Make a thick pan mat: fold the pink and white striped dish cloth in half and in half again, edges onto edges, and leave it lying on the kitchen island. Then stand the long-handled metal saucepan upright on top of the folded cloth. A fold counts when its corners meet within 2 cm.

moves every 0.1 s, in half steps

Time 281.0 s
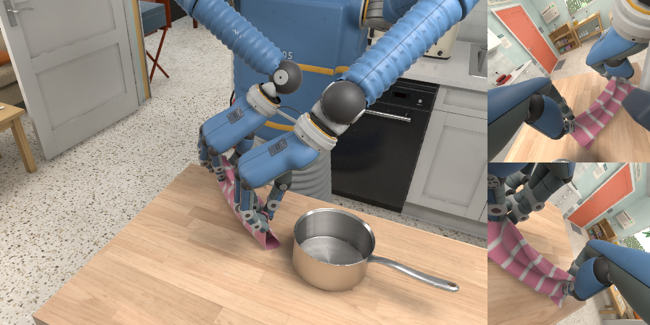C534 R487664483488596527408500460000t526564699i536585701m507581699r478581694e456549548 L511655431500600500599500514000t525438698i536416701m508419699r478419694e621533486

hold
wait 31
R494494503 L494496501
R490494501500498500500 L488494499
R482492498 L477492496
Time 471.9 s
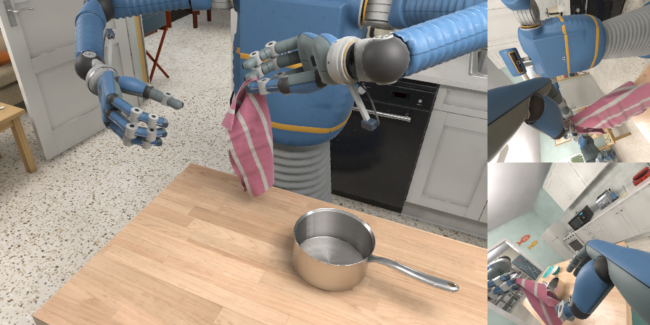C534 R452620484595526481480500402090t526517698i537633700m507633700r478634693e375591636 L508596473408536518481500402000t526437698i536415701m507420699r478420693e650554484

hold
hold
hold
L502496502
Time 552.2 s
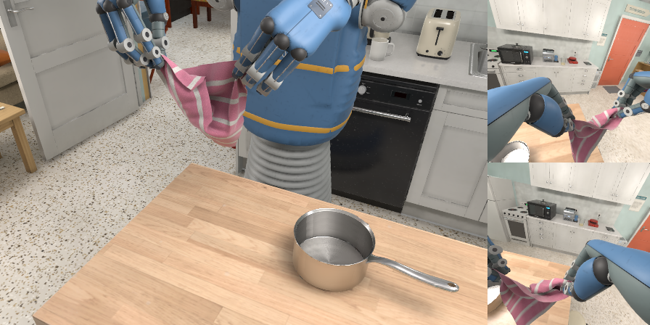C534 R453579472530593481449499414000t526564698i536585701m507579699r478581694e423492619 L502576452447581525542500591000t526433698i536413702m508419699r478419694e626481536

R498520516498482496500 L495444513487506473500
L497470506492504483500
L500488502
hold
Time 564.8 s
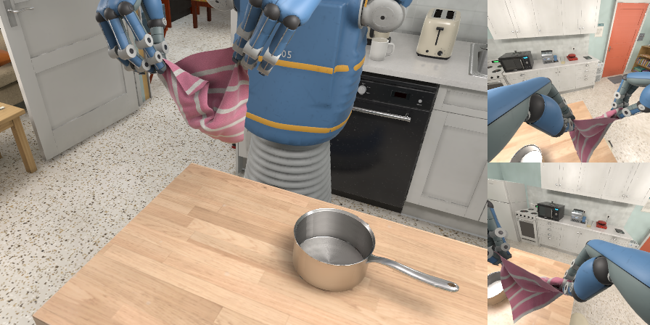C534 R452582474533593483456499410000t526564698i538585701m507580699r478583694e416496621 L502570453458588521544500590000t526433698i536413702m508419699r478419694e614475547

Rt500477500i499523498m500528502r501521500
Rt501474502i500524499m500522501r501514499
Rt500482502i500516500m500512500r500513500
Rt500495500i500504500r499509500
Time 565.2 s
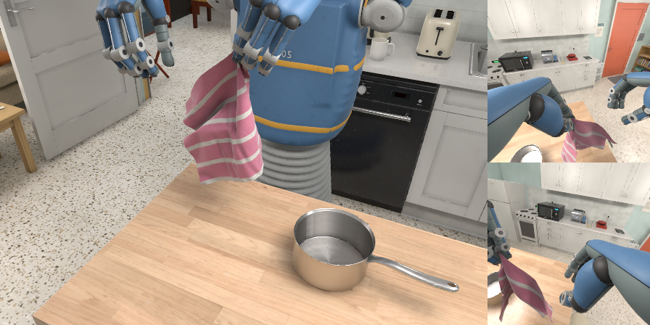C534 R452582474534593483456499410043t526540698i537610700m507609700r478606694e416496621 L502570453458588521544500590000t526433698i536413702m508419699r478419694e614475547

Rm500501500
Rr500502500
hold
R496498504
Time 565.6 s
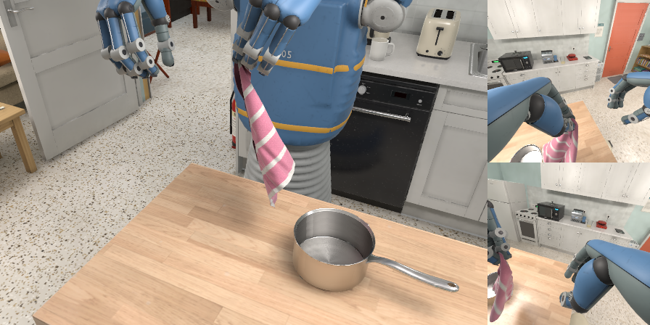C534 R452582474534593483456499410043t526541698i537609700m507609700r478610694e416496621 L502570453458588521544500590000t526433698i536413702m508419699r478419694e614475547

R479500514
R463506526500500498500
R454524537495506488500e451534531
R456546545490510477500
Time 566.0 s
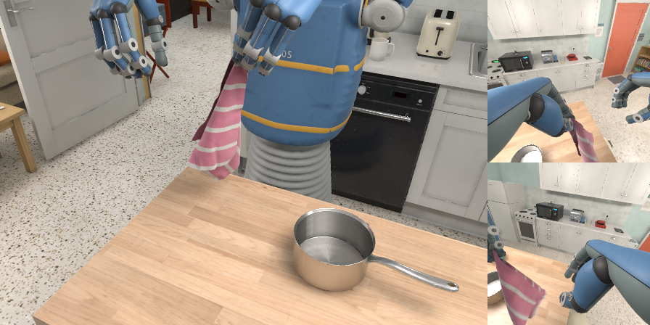C534 R447584477535592481455499411043t526541698i537609700m507609700r478610694e413498624 L502570453458588521544500590000t526433698i536413702m508419699r478419694e614475547

R469568548485516469500
R484576544482516466500
R497562532485514471500
R506542523490510481500
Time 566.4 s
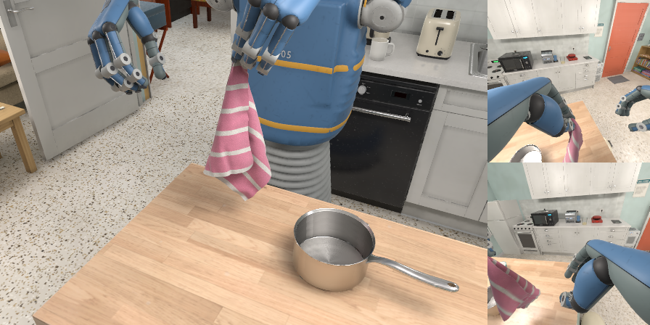C534 R444594482548583470448499415043t526541698i537609700m507609700r478610694e409500632 L502569454458588521544500590000t526433698i536413702m508419699r478419694e614476547

R509528513495506488500
R509522511497506492500
R509526511497506492500 L506498501
R513528513497504490500e600442439
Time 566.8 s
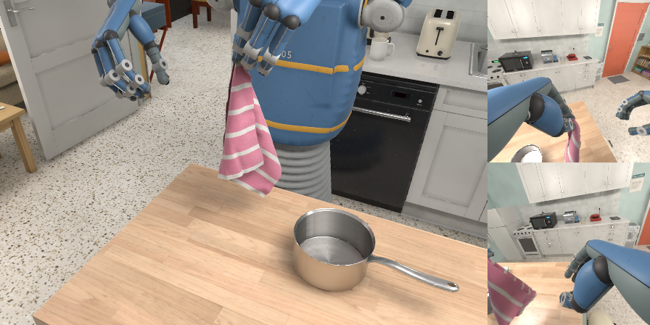C534 R445598484553577465445500416043t526541698i537609700m507609700r478610694e417493630 L502570454458588521544500590000t526433698i536413702m508419699r478419694e614475547

R511526513497504490500e629438424
R516530514493508489500e635452409
R522544516490510485500e622472399
R528556517484514480500 L502496502
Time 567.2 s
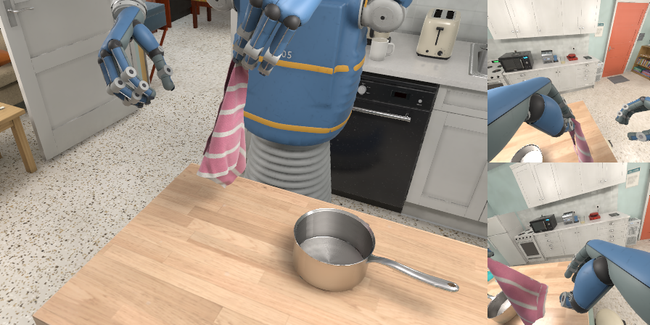C534 R448603485558571459442500418042t526541698i537609700m507609700r478610694e439483619 L502570454458588521544500590000t526433698i536413702m508419699r478419694e614476547

R534566517479516474500
R540578518477518470500
R544584518477518468500
R544586520477516468500e456584390
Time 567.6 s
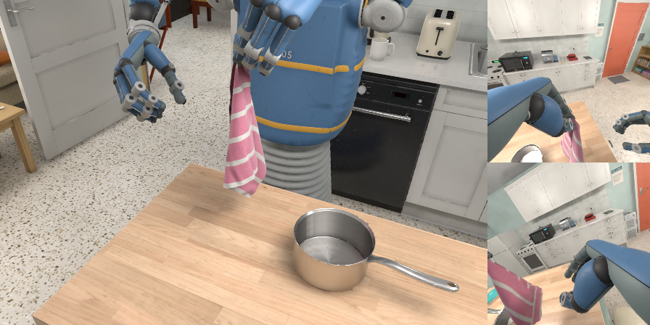C534 R454614487562555445435498424042t526541698i537609699m507609700r478610694e446487602 L502570453458588521544500590000t526433698i536413702m508419699r478419694e614475547

R538574516481514472500e448584405
R532556515486510477500
R521532510490506485500
hold
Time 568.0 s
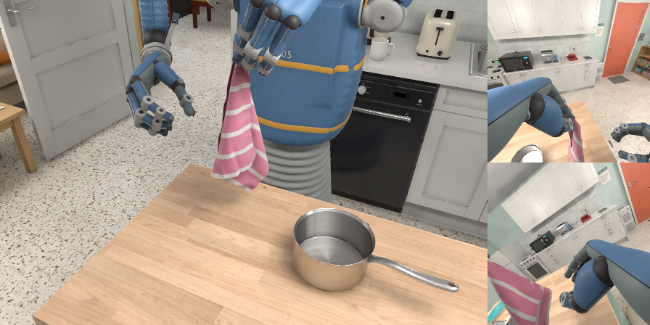C534 R458622488564543436430499429042t526541698i537609699m507609700r478610694e440497590 L502570453458588521544500590000t526433698i536413702m508419699r478419694e614475547

hold
hold
hold
hold
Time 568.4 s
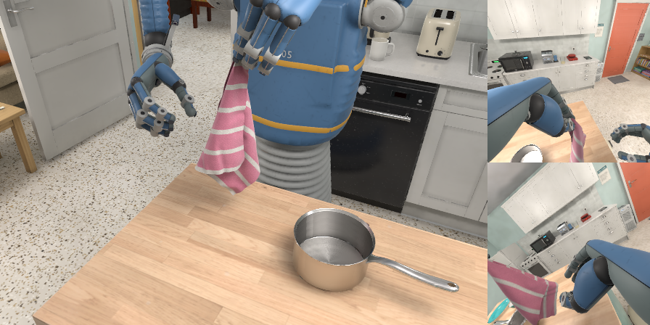C534 R459622488565542437430500428042t526541698i537609699m507609700r478610694e438499589 L502569454458588521544500590000t526433698i536413702m508419699r478419694e615475547

hold
hold
hold
hold
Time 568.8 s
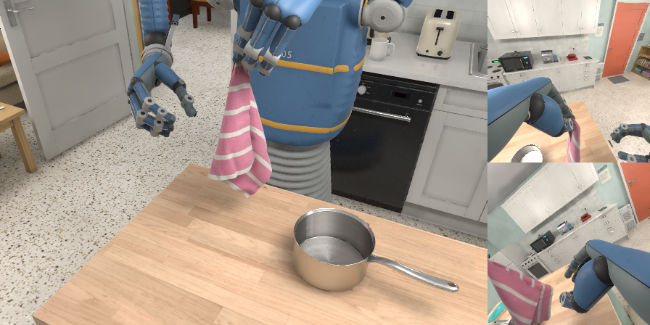C534 R459623488565542437430500428042t526541698i537609699m507609700r478610694e438499590 L502570453458588521544500590000t526433698i536413702m508419699r478419694e615475547

hold
hold
hold
hold
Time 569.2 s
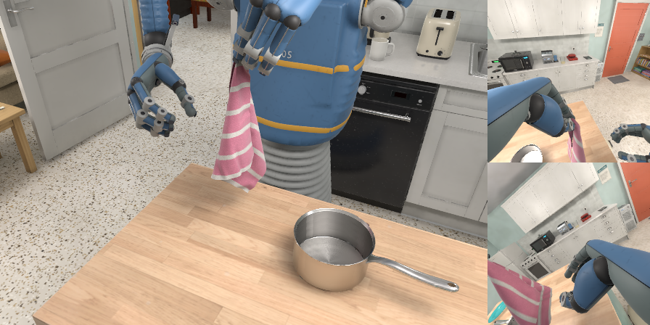C534 R459623488565542437430500428042t526541698i537609699m507609700r478610694e438499590 L502570453458588521544500590000t526433698i536413702m508419699r478419694e615475547

hold
hold
hold
hold
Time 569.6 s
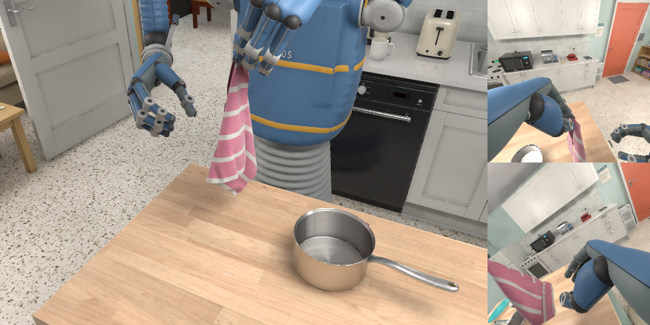C534 R459623488565542437430500428042t526541698i537609699m507609700r478610694e438499590 L502570453458588521544500590000t526433698i536413702m508419699r478419694e614475547

hold
hold
hold
hold
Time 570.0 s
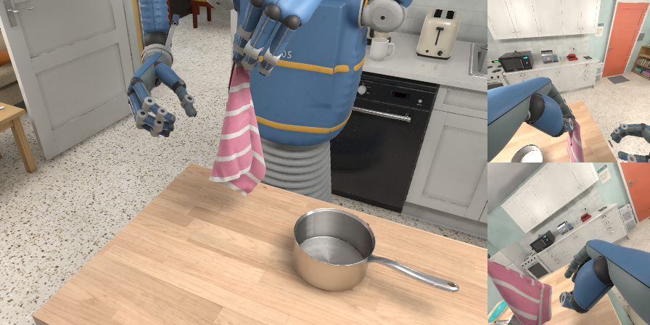C534 R459623488565542437430500428042t526541698i537609699m507609700r478610694e438499590 L502570453458588521544500590000t526433698i536413702m508419699r478419694e614475547

hold
hold
hold
hold
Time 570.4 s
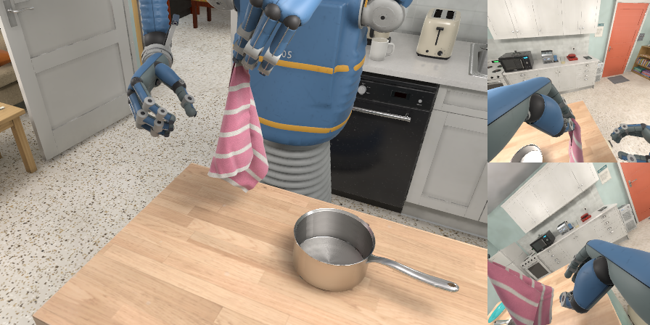C534 R459623488565542437430500428042t526541698i537609699m507609700r478610694e438499590 L502570453458588521544500590000t526433698i536413702m508419699r478419694e615475547

hold
hold
hold
hold
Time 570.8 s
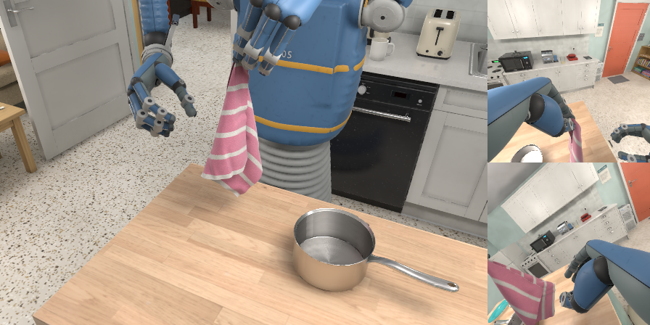C534 R459623488565542437430500428042t526541698i537609699m507609700r478610694e438499590 L502570453458588521544500590000t526433698i536413702m508419699r478419694e614475547

hold
hold
hold
hold
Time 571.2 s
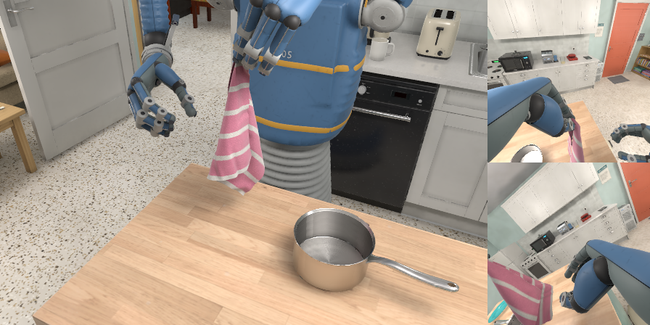C534 R459623488565542437430500428042t526541698i537609699m507609700r478610694e438499590 L502570453458588521544500590000t526433698i536413702m508419699r478419694e615475547

hold
hold
hold
hold
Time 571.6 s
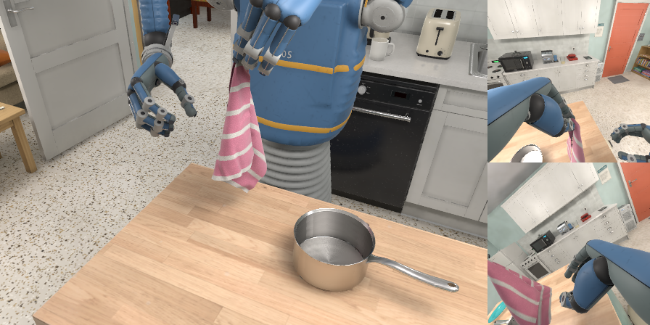C534 R459623488565542437430500428042t526541698i537609699m507609700r478610694e438499590 L502570453458588521544500590000t526433698i536413702m508419699r478419694e614475547

hold
hold
hold
hold
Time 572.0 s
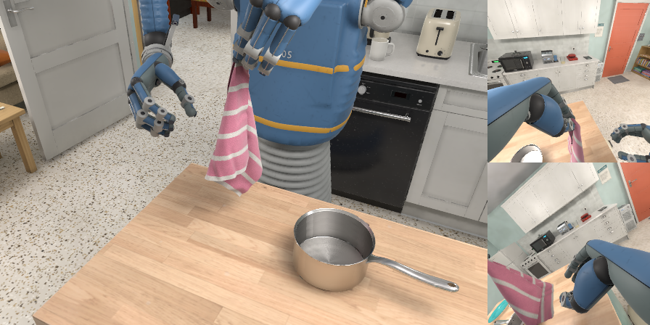C534 R459623488565542437430500428042t526541698i537609699m507609700r478610694e438499590 L502570453458588521544500590000t526433698i536413702m508419699r478419694e614475547

hold
hold
hold
hold
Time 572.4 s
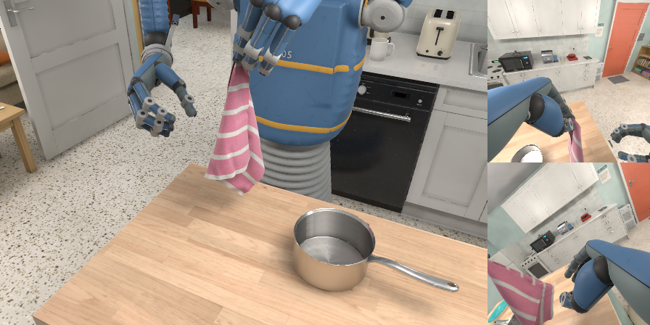C534 R459623488565542437430500428042t526541698i537609699m507609700r478610694e438499590 L502570453458588521544500590000t526433698i536413702m508419699r478419694e615475547

hold
hold
hold
hold
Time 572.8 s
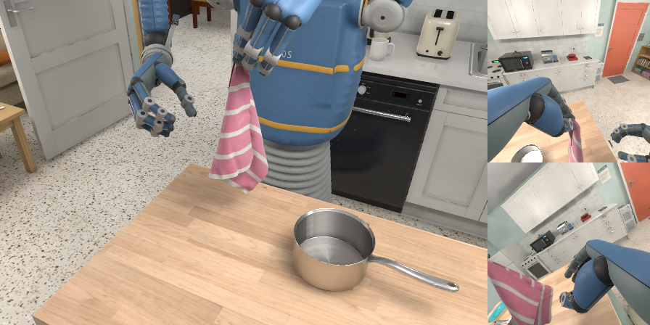C534 R459623488565542437430500428042t526541698i537609699m507609700r478610694e438499590 L502570453458588521544500590000t526433698i536413702m508419699r478419694e614475547

hold
hold
hold
hold
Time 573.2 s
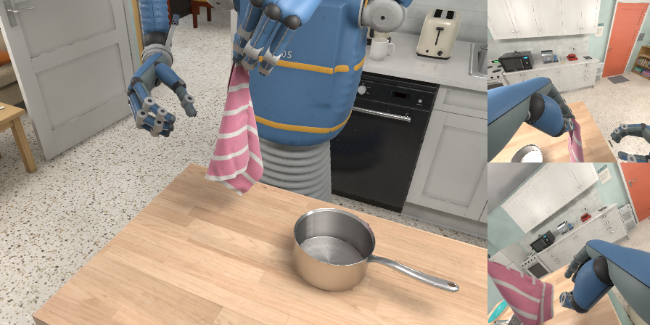C534 R459623488565542437430500428042t526541698i537609699m507609700r478610694e438499590 L502570453458588521544500590000t526433698i536413702m508419699r478419694e614475547

hold
hold
hold
hold
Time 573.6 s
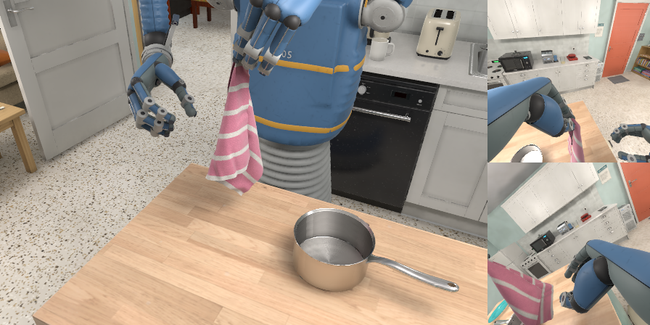C534 R459623488565542437430500428042t526541698i537609699m507609700r478610694e438499590 L502570453458588521544500590000t526433698i536413702m508419699r478419694e615475547

hold
hold
hold
hold
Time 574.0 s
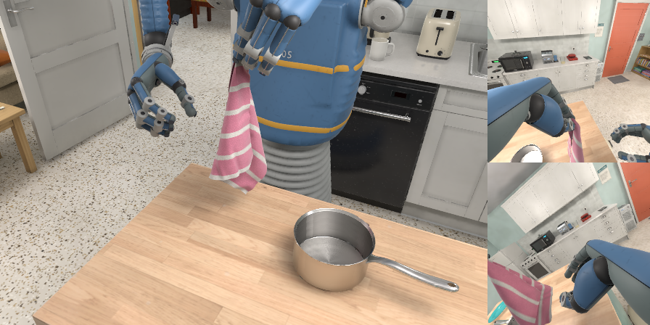C534 R459623488565542437430500428042t526541698i537609699m507609700r478610694e438499590 L502570453458588521544500590000t526433698i536413702m508419699r478419694e614475547

hold
hold
hold
hold
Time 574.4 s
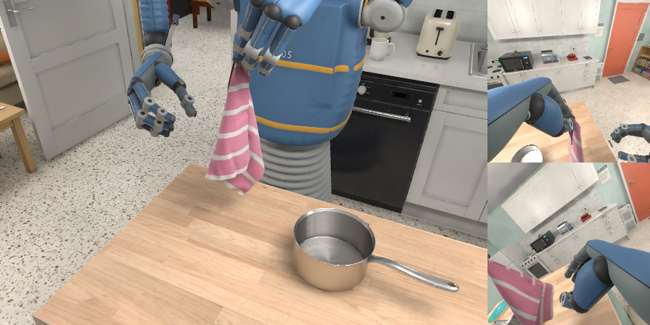C534 R459623488565542437430500428042t526541698i537609699m507609700r478610694e438499590 L502570453458588521544500590000t526433698i536413702m508419699r478419694e614475547

hold
hold
hold
hold
hold
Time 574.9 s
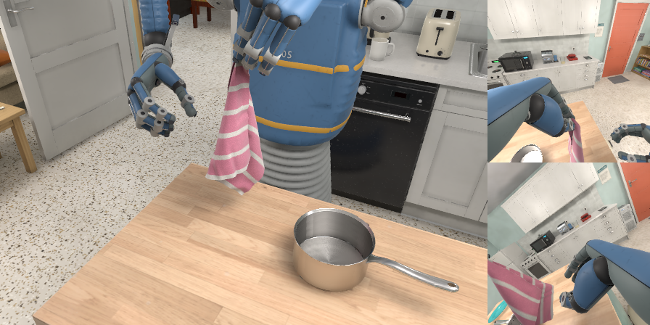C534 R459623488565542437430500428042t526541698i537609699m507609700r478610694e438499590 L502570453458588521544500590000t526433698i536413702m508419699r478419694e615475547

hold
hold
hold
hold
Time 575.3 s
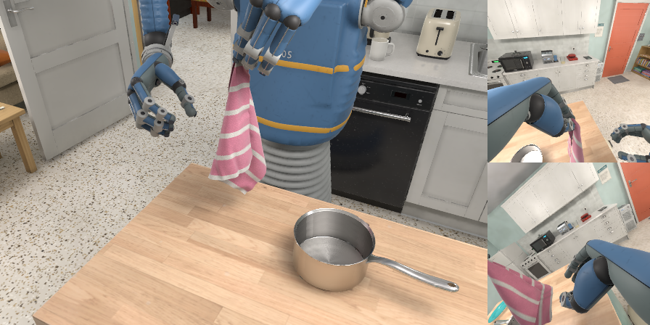C534 R459623488565542437430500428042t526541698i537609699m507609700r478610694e438499590 L502570453458588521544500590000t526433698i536413702m508419699r478419694e614475547

hold
hold
hold
hold
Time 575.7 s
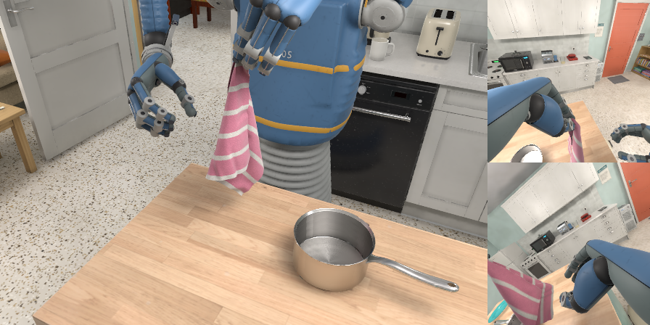C534 R459623488565542437430500428042t526541698i537609699m507609700r478610694e438499590 L502570453458588521544500590000t526433698i536413702m508419699r478419694e614475547

hold
hold
hold
hold
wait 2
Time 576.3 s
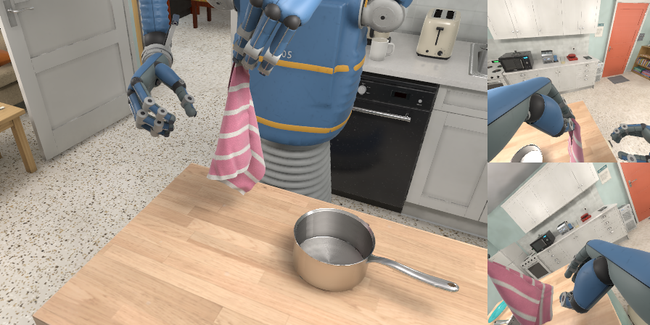C534 R459623488565542437430500428042t526541698i537609699m507609700r478610694e438499590 L502570453458588521544500590000t526433698i536413702m508419699r478419694e614475547

hold
hold
hold
hold
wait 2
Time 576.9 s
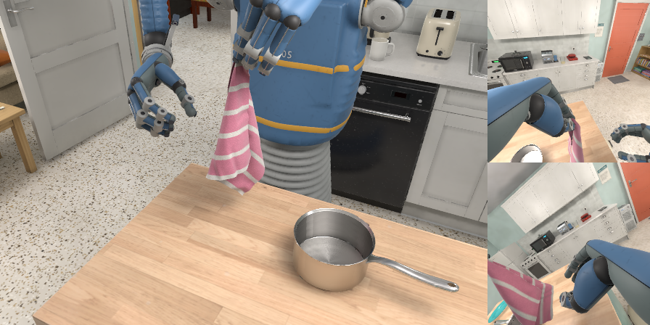C534 R459623488565542437430500428042t526541698i537609699m507609700r478610694e438499590 L502570453458588521544500590000t526433698i536413702m508419699r478419694e614475547

hold
hold
hold
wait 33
R506498499500500498500 L500496500500508500500
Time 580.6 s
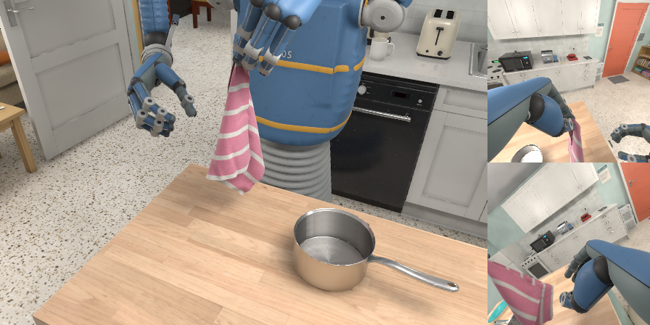C534 R459623488565542437430500428042t526541698i537609699m507609700r478610694e438499590 L502570453458588521544500590000t526433698i536413702m508419699r478419694e614475547

R512498495498498496500 L498496498500516500500
R517500488495498494500 L495496494500528500500
R520500484493498493500 L493500493500536500500
R522502484493498493500 L491498491500542502500
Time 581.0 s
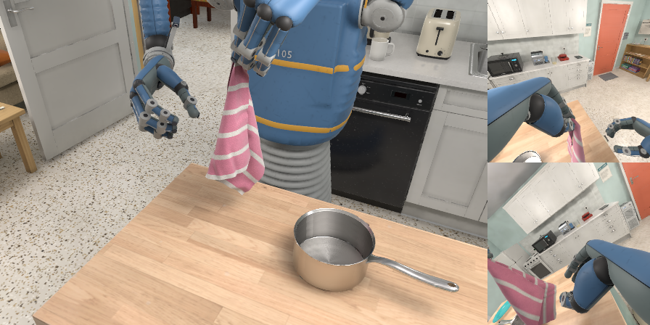C534 R461623486567539437431501428042t526541698i537609699m507609700r478610694e437501588 L501570453463589527557499582000t526433698i536413702m508419699r478419694e618479539

R524500483493498493500 L493498491500544502500
R526498483493498493500 L493496491500544504500
R527498485493498491500 L493496493500544504500
R525498485491498491500 L491496493500544504500
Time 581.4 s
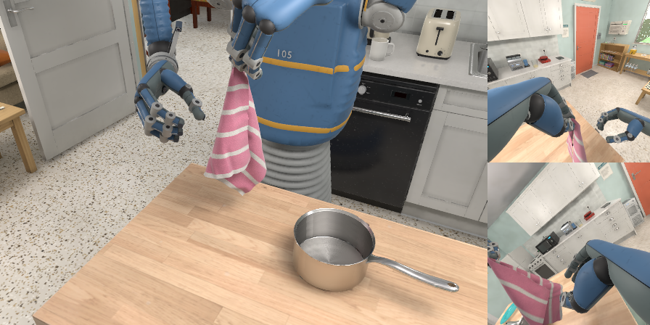C534 R465623483569534436432501427042t526541698i537609699m507609700r478610694e435504585 L500570451470589535575499566000t526433698i536413702m508419699r478419694e621487525

R525500485491498491500e491536469 L491496493500544502500
R522502484491498493500e493536469 L489496493500544502500
R522500484493498493500e495534470 L489496493500544502500
R524500483493498493500 L489498493502542502500
